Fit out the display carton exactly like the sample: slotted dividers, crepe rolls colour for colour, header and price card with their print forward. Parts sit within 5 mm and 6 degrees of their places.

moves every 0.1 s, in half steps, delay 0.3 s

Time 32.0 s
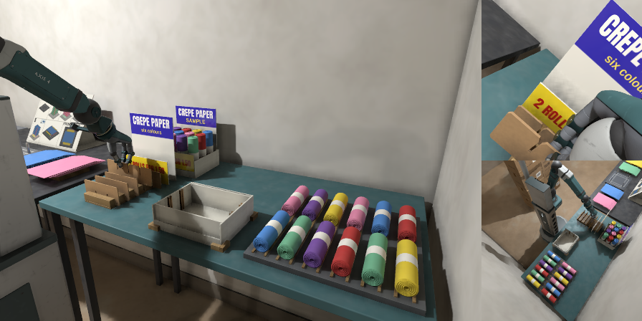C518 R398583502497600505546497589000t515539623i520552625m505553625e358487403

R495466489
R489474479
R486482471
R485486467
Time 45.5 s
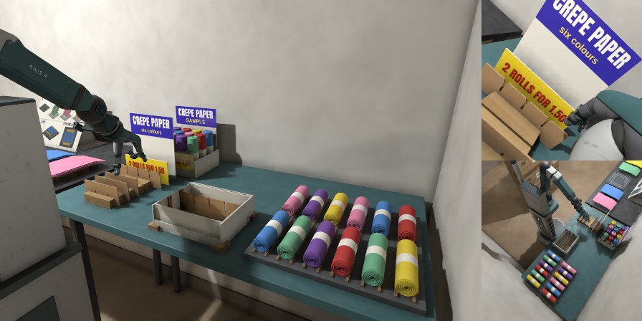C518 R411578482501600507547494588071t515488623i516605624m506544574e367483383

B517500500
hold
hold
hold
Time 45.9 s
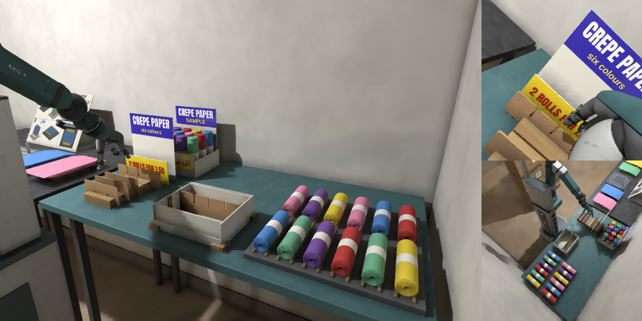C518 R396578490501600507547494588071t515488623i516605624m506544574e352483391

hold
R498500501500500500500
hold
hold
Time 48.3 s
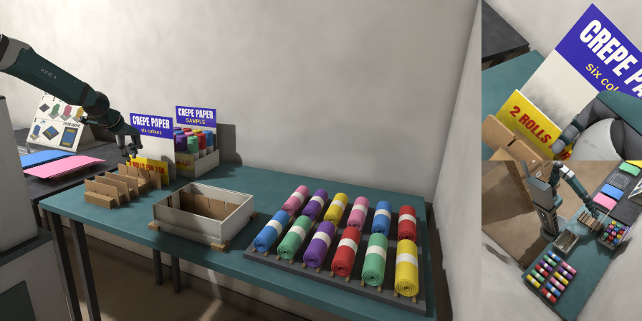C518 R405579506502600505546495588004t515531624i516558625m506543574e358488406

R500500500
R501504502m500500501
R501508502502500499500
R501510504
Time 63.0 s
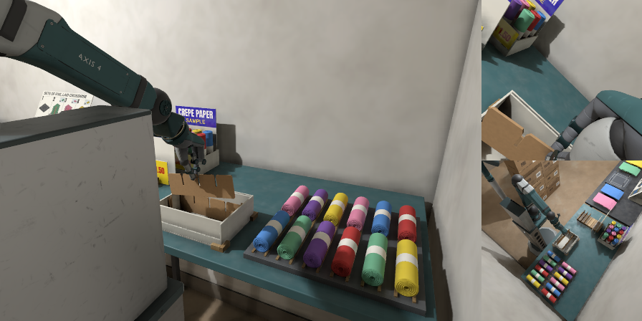C518 R471568437507600506549491587000t516541624i517553625m506545563e414482338

R466500518501494504500
R474500515501494502500
R483500511
hold
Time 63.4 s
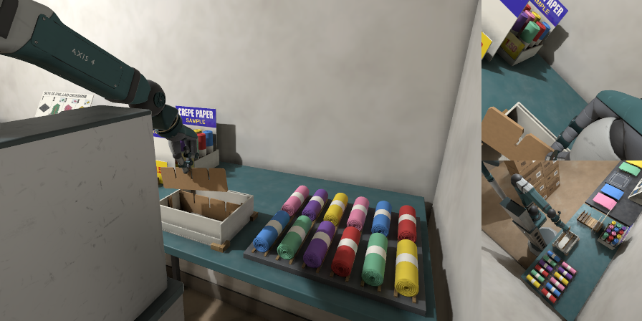C518 R465565440506600507546491588000t516541624i517553625m506545563e413482337

R494500502501500502500
hold
hold
B498500500
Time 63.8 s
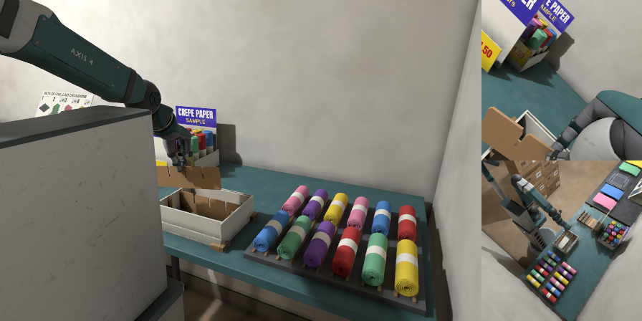C518 R462565442505600508543491590000t516541624i517553625m506545563e414482337

B488500500
R502500499 B473500500
B461500499
B459500499
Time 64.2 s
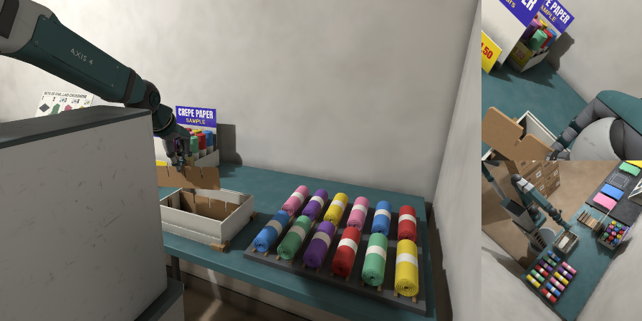C518 R461565442504600508544491589000t516541624i517553625m506545563e414482337

B468500499
B485500500
hold
hold
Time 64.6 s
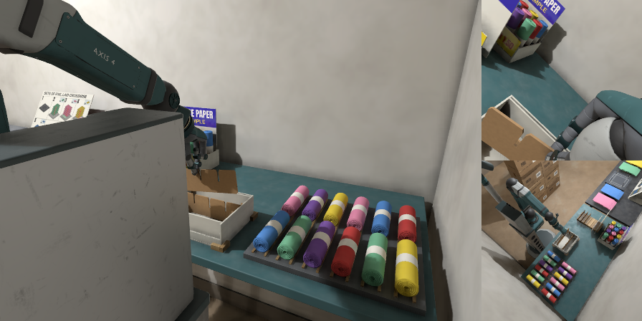C518 R474565435504600508544491589000t516541624i517553625m506545563e426482331

hold
hold
hold
R494502502501502502500
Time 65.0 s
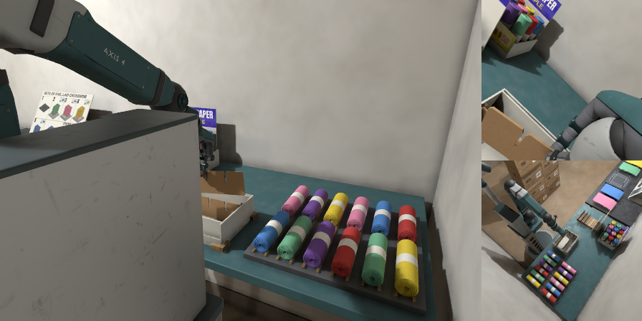C518 R477565434504600508544491589000t516541624i517553625m506545563e430482329

R491506504502502504500
R485510506504504505500
R481514507506506509500
R480514508506508509500
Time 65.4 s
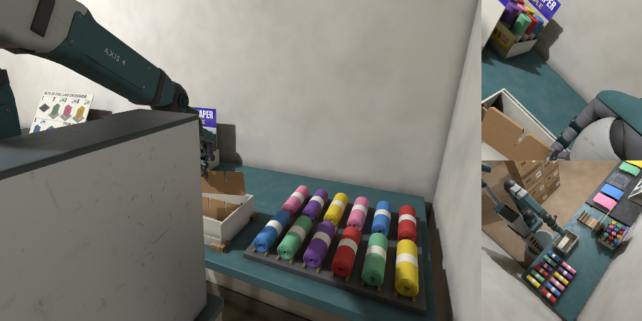C518 R477566434504600508544491589000t516541624i517553625m506545563e430482329

R480516510506506509500
R484518509505504507500
R488520507502504506500
R493516503501502504500
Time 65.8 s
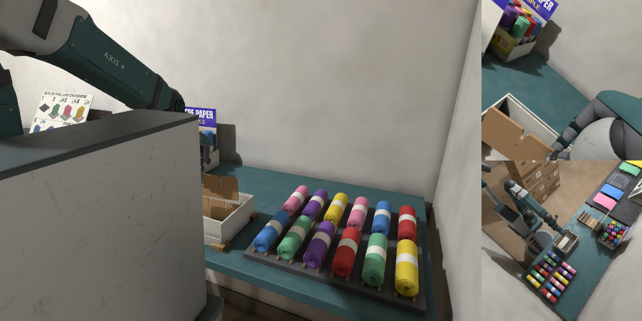C518 R474568435499599511548491587000t516541624i517553625m506545563e430482330

R496512501
R498506501
hold
hold
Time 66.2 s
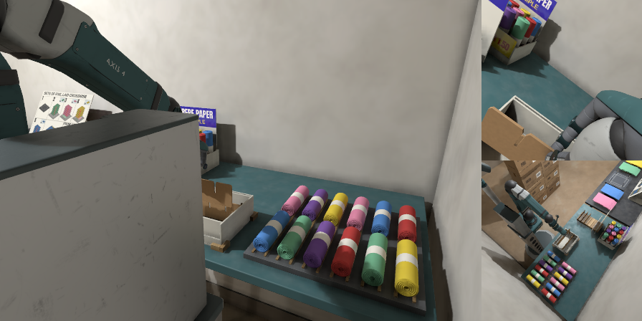C518 R471572437495599514551491586000t516541624i517553625m506545563e431482331

R500500500
R502504499
R502508499
R500510500t502516494
R499510498
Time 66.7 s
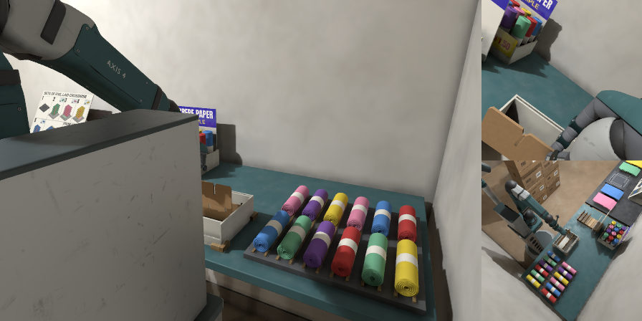C518 R471573437495599514551490586000t516541624i517553625m506545563e431482332

R499512498
R500512500
R500512500
R500510500
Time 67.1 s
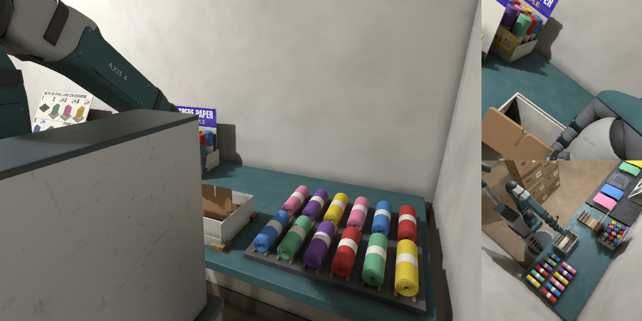C518 R471575437495599514551491586000t516541624i517553625m506545563e432482333

R500510500
R500510500
hold
R500502500
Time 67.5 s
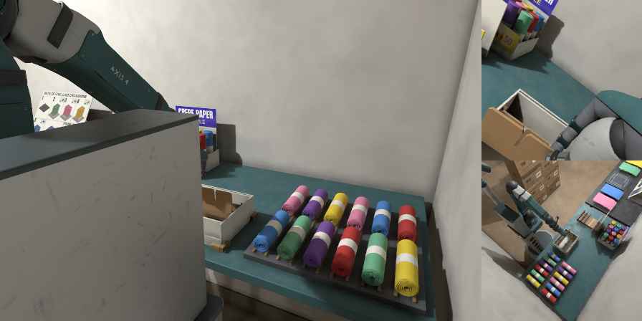C518 R471577437495599514551490586000t516541624i517553625m506545563e432482334

hold
hold
R500502500
R500508500
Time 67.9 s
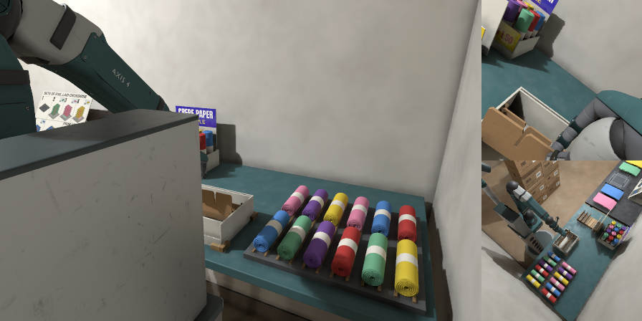C518 R471579437495599514551491586000t516541624i517553625m506545563e432482335

R500512500
R500512500
R500512500
R500512500
R500512500
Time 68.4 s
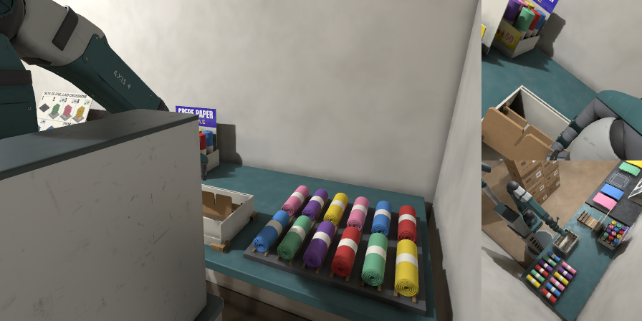C518 R471580437495599514551490586000t516541624i517553625m506545563e433482336

R500512500
R500510500
R500510500
R500510500
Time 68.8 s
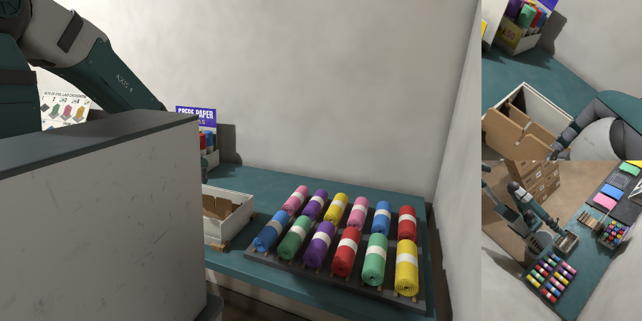C518 R471582437495599514551491586000t516541624i517553625m506545563e434482337

R500512500
R500512500
R500512500
R500512500
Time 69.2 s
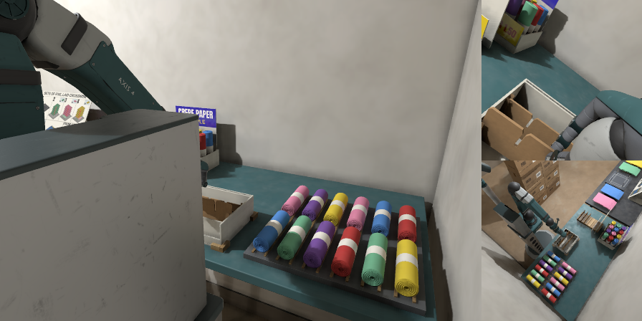C518 R471585437495599514551490586000t516541624i517553625m506545563e434482339

R500512500
R500512500
R500510500
R502510499
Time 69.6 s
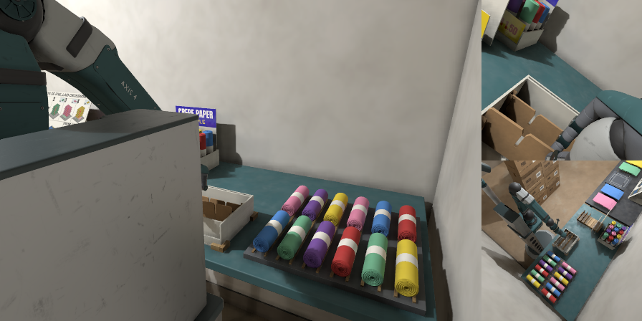C518 R471587437495599514551490586000t516541624i517553625m506545563e435482341

R501512497
R499512498
R498508501
hold
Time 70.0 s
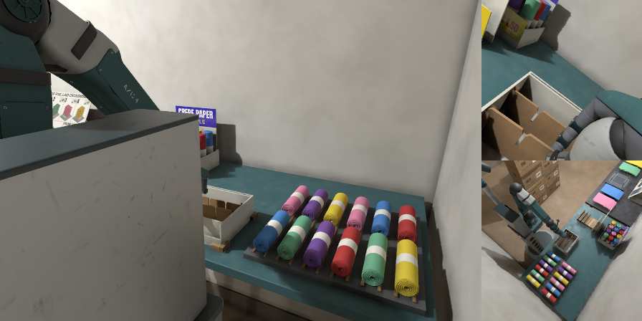C518 R471590437495599514551490586000t516541624i517553625m506545563e436482342

R500502500
hold
hold
Rt501508497i501491497
Rt499500500i500499500
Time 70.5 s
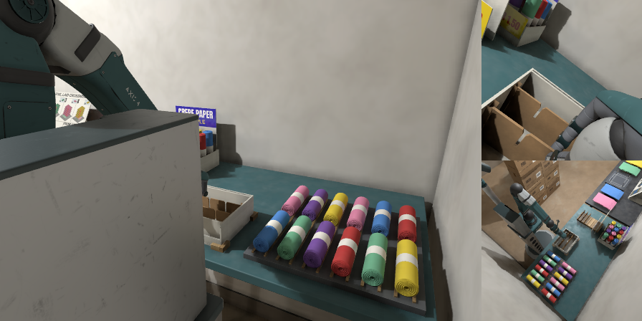C518 R471591437495599514551490585000t516541624i516554625m506545563e436483344

Rt500498500i500502500
Rt500496500i500504500
Rt500494500i499506500m500500502
Rt500493500i499507500m500497504
Ri499504500m500500505
Rm500498506
Rm500500507
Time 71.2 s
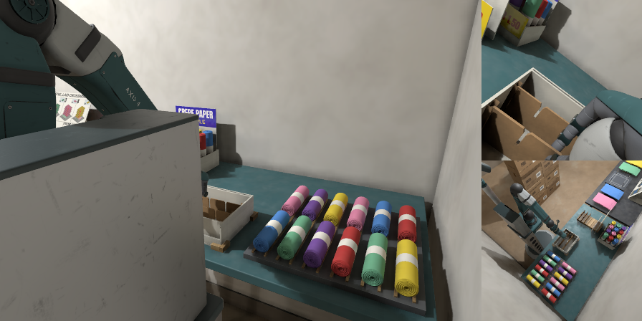C518 R471592437495599514551491586001t515536624i516558625m506545564e436483344

hold
R500494500m500501503
R501486502m500501502
R501474502
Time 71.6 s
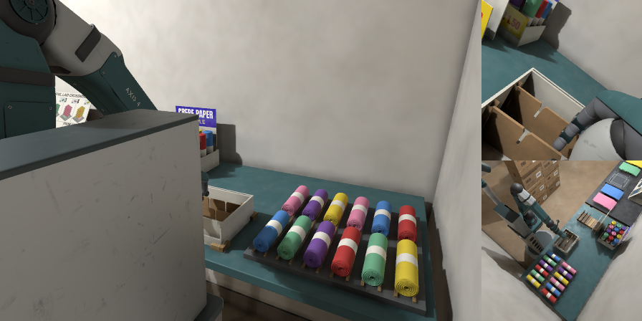C518 R471592437495599514551490586005t515532624i515561625m507543572e436483344

R503464501
R502458499
R499456498
R499460498
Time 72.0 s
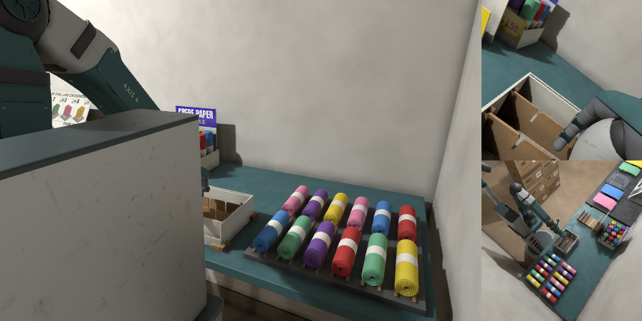C518 R471588437495599514551490586006t515532624i515561625m507544574e435482342

R498470501
R500484500
R501492502
hold
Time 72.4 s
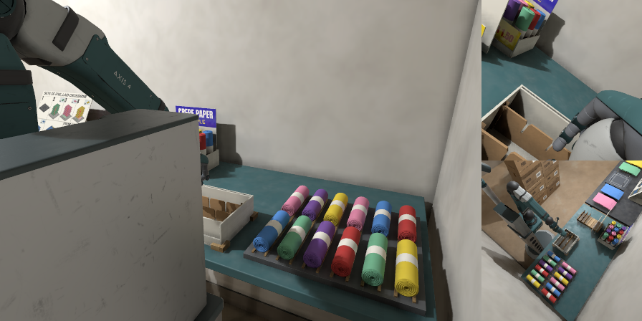C518 R471579437496599514551490585006t515532624i515561625m507544574e433482336

hold
hold
Rt500499501i500502501
Rt499490502i500513502m499501511
Rt499474503i500525502m498509532
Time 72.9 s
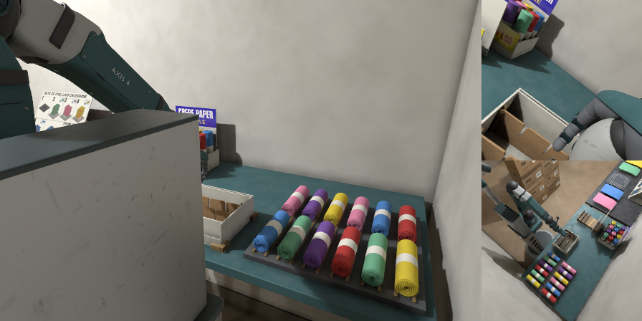C518 R471578437495599514551490586006t515532624i515561625m507544574e432482335

Rt500464500i503534500m497537547
Rt501465497i503529498m497559539
Ri505520496m499553519
Rm501527503
Rm501511499
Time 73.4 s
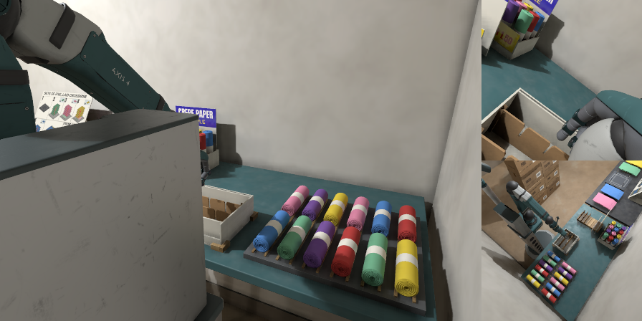C518 R471578437495599514551490586044t514510627i516585628m505552606e432482335

hold
hold
R498500501t500502501i501503499m500499500
R486502508501498502500m500499500
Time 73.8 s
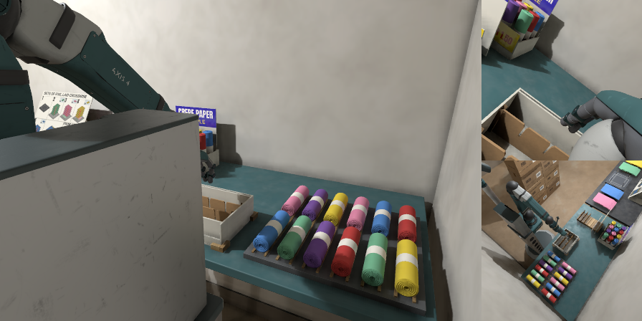C518 R471578437495599514551490586096t515488623i520601626m504603625e432482335

R473502518503498503500t500506501i501499500m500495500
R459500532507496506500t500505501i500502499m500501500
R447498541508496510500t500510502i500498500m500498500
R439498546507496512500t500505500i500501499m500495500
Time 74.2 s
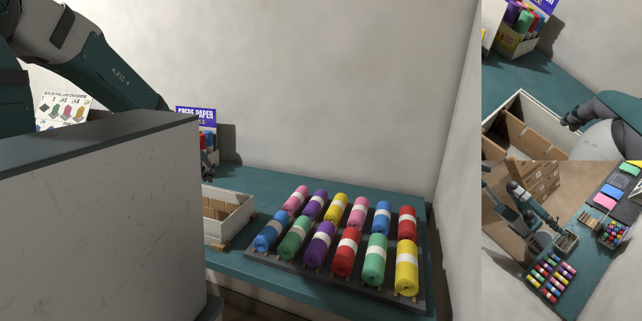C518 R470578438495599514551491586096t515489623i521601626m504605625e432482335

R435498548507496512500t500504500i500496499m500489500
R435498548509496511500t500502499i500497498m500495500
R435500548509496511500t500503500m500491500
R436500545507496512500t500504500i500495499m500495500
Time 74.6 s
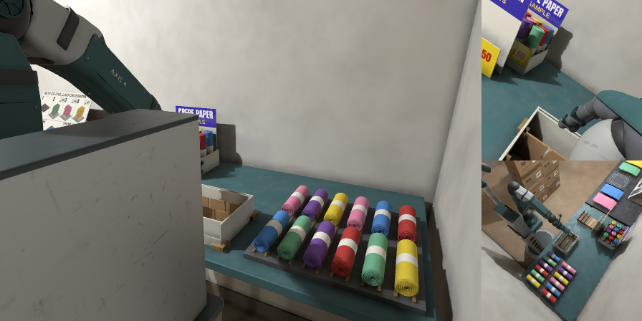C518 R460578445489598518549490587086t515498625i521595627m504602625e433482338

R437500543507496512500t500510500i500496500m500490500
R436500543507498512500i500495500m500495500
R434500546506498515500t500508500i500490500m500495500
R435500548505498513500i500496500m500495500
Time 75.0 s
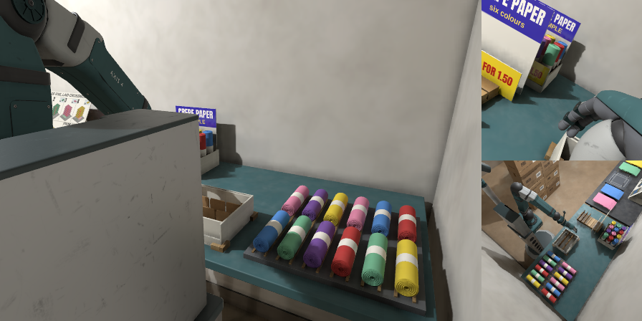C518 R447577455480595523547489587075t516501625i521591625m504591625e434483344

R437500547505498513500t500509500i500491500m500489500
R437500547506498515500t500503500i500495500m500495500
R437502547506500515500t500508500i500490500m500491500
R437502547506500515500t500503500i500495500
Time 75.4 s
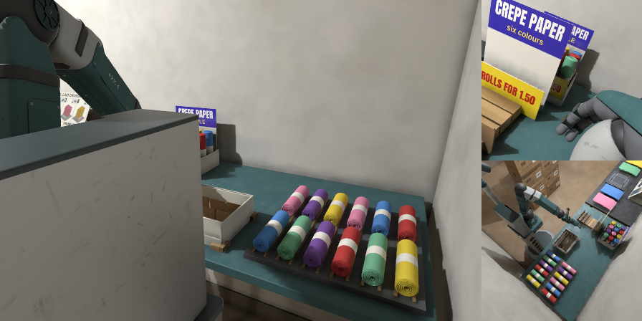C518 R434577465471592526547490588058t516510625i521582626m504585625e433484352

R439500546505500513500t500509500i500494500m500489500
R438500544505500513500t500509500i500494500m500495500
R437502543503500514500t500509500m500495500
R437502543504500516500t500505500i500494500m500495500
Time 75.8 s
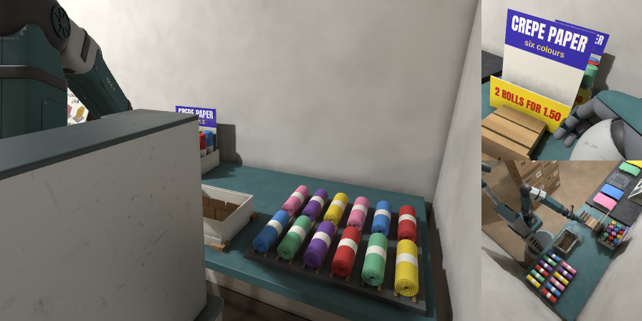C518 R421577475462588529547491588042t516517625i521574626m504575625e431486360

R440504544504500516500t500505500i500494500m500495500
R447516539503500514500t499505500i500494500m500495500
R456530531502500510500t499505500i500494500m500495500
R473536518t500502499i500498499m500499499
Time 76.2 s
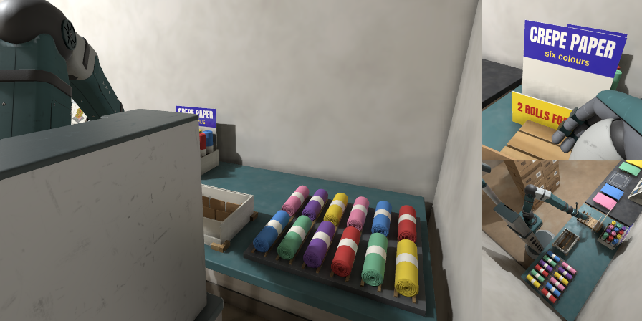C518 R408578484454583531548494587026t516526625i521568626m504567626e429489368

R490532506501500504500t501507498i500495498m500497499
R498518501t500501500i500499500m500499500
Rt500505499i500496500m500498500
Rt501509497i500494498m500497499
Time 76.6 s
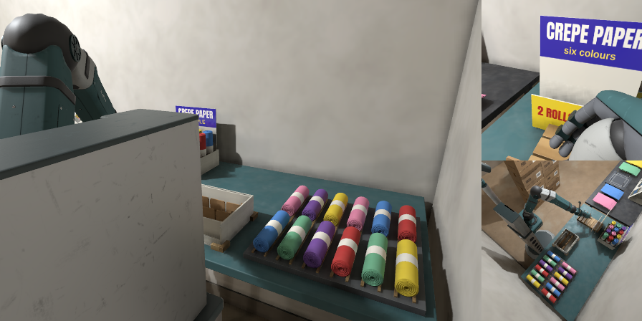C518 R399583491448579532549496587015t515531625i521561626m504562625e425494376

Rt500499500i500501500m500499500
Rm500501500
R502504499t499494502
R501508497
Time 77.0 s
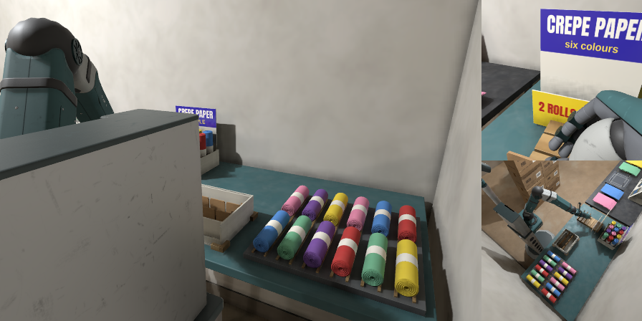C518 R398585491448579533549496587007t516537623i521557624m504560625e425494378

R501510497500500500500
R499512498
R500512500
R500512500
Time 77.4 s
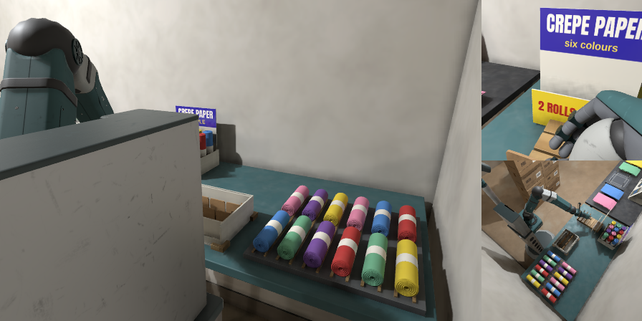C518 R399586491448579533549496587012t515533624i521560625m504561625e425495378

R500512500
R500512500
R500512500
R499512498
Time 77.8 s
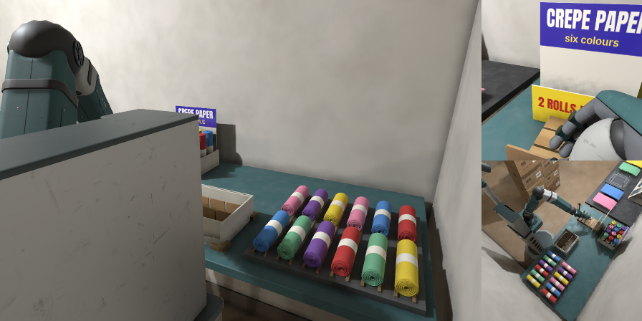C518 R399588491448579533549496587012t515533624i521560625m504561625e425495379

R499510498
hold
hold
hold
